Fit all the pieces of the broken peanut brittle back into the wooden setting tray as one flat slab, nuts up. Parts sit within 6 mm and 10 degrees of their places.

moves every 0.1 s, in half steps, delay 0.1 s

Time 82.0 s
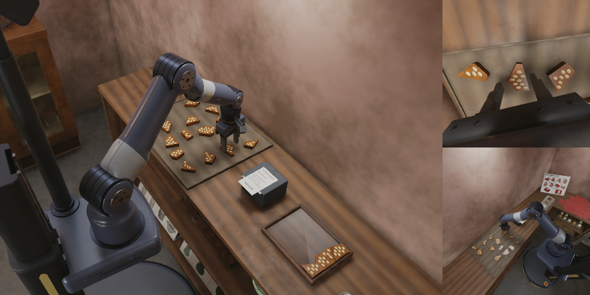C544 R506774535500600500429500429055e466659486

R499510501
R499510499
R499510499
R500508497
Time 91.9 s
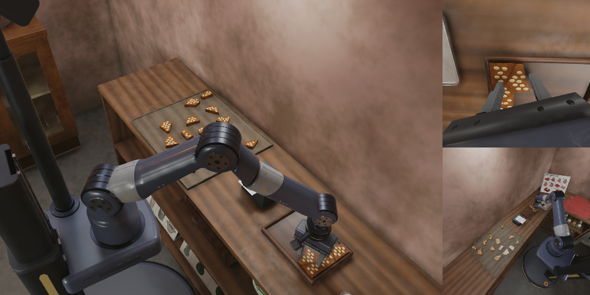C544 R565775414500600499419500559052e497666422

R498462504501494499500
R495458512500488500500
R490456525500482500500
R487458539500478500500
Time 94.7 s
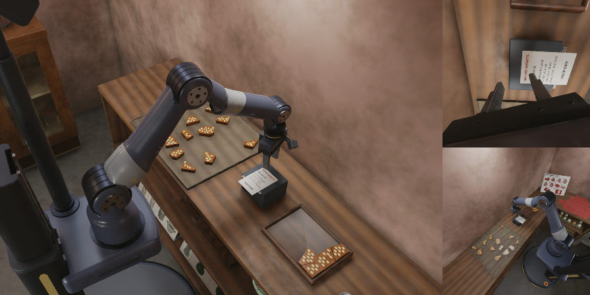C544 R540756497500600500446500416052e478651462

R478500565500464500500
R478500568500464500500
R479502567501466499500
R479506567503464500500
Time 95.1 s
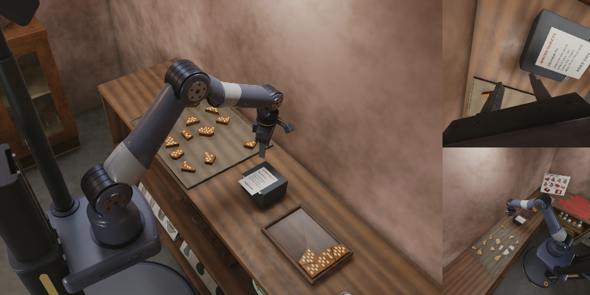C544 R535756512500600499471499404052e476654470

R480508564501464501500
R478510563500466500500
R475512562500468500500
R476518560500470500500
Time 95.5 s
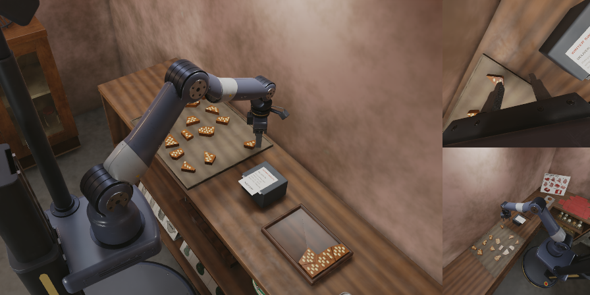C544 R531758527500600500498500400052e475659478

R480526550501474499500
R486530542501478499500
R493534528501482501500
R496536517501484501500
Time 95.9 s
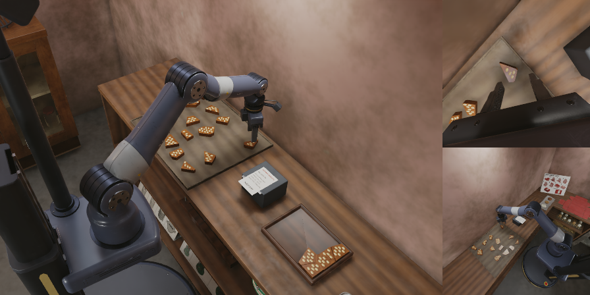C544 R527764539500600499519499402052e474666485

R497530505
R497522500501496499500
R500518497
R500514497
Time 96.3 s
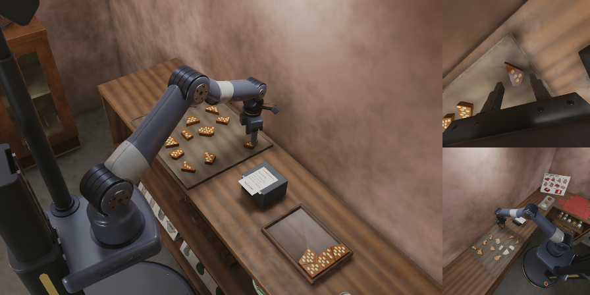C544 R526771541500600500527500404052e475670488

R500508497
R500504497
R500502497
R499502496
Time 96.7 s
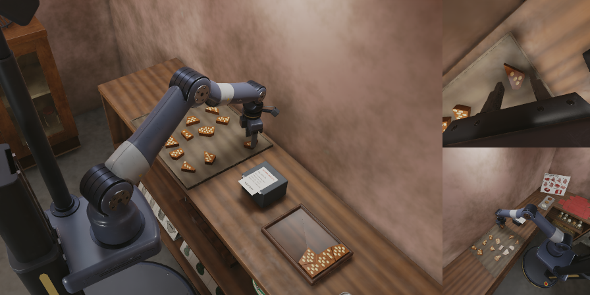C544 R526773541500600500527500404052e476672488

hold
R499498499
hold
hold
hold
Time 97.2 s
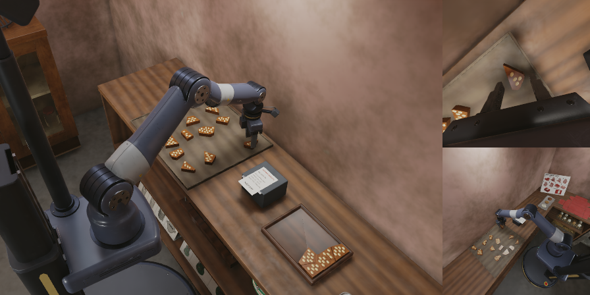C544 R526774541500600500527500404052e476672488

hold
R500498497
R502498496
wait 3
R500500497
R502504496500502500500
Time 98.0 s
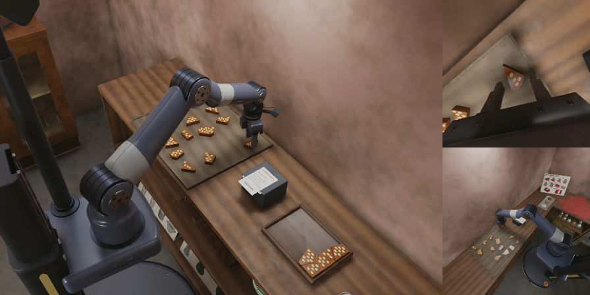C544 R527774541500600500527500404052e476672488

R502508496
R501510499
R501510499
R501510499
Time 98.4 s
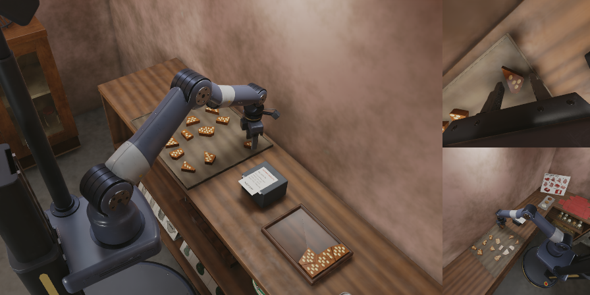C544 R527776541500600500526500403052e477673489

R499508499
R499504499
hold
R499500499500500500495
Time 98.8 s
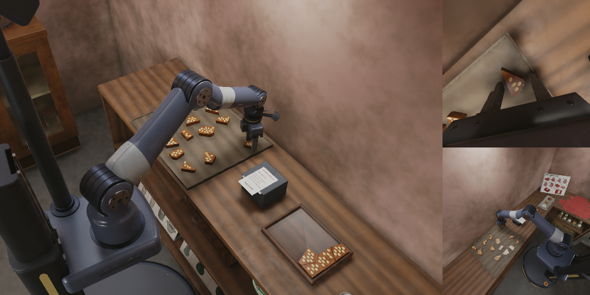C544 R527778541500600500526500403052e477674489

hold
R499498499500500500495
hold
R500498497500500500495
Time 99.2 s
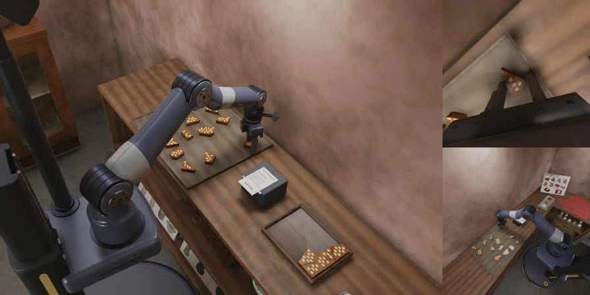C544 R527778541500600500526500403043e477675489

hold
R500498497500500500495
hold
R499498499501500499495
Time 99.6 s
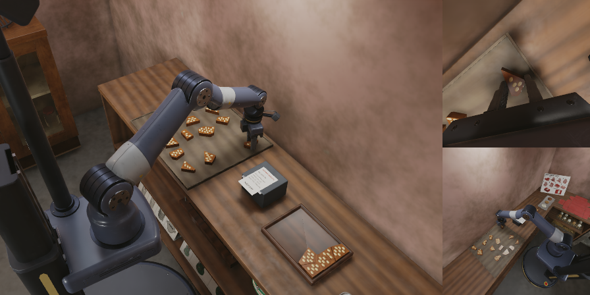C544 R527778541500600499526500403035e477675489

hold
R499498499500500500500
hold
hold
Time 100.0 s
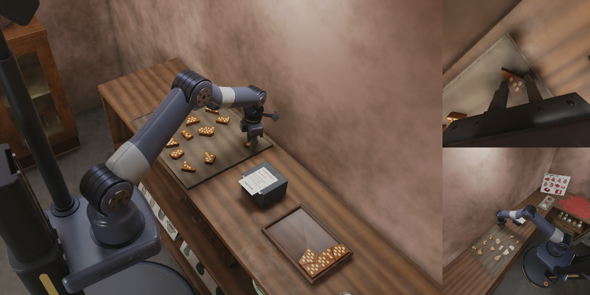C544 R527778541500600500526500403034e477674489

R499492499
R500486500
R499478499
R500470497
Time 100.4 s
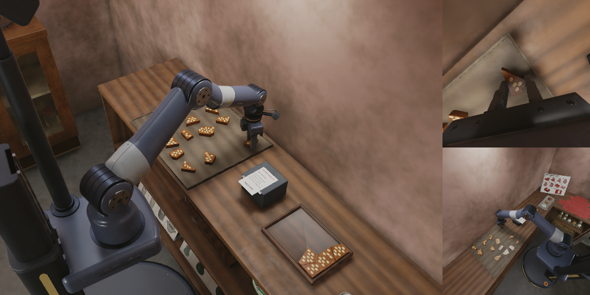C544 R527776541500600500526500403034e477674489

R500460494
R502452487500502500500
R506446476500504500500
R509446462500506500500
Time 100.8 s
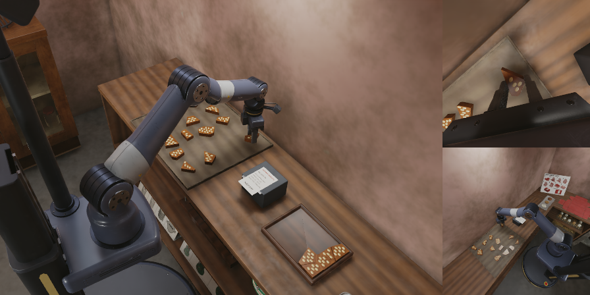C544 R527767539500600500525500403034e475669487

R519450446500506500500
R528458429500508500500
R531468418499510501500
R530476411499510501500
